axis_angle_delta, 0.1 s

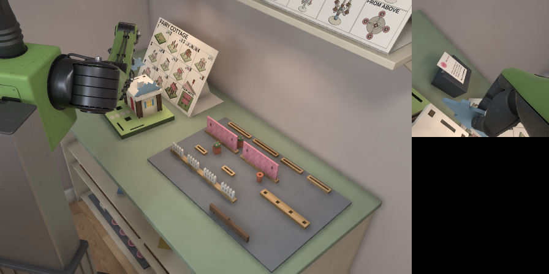R 745 37 1036, 26 -19 -95, 71 70 5, 0, tips 16 38 124, 16 54 125, 7 45 63, -10 43 55. Base. Camera -622 -562 1859, 75 16 -64, 21 -98 1

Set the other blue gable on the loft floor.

position: 0.3 -0.2 -0.1; rotation: -0.42 0.67 -0.61 0.1; thumb: 0.2 1.1 -0.4; index: 0.2 -1.1 -0.4; middle: 0.0 0.0 0.0; ring: 0.0 0.0 0.0
base: 0.0 0.0 0.0
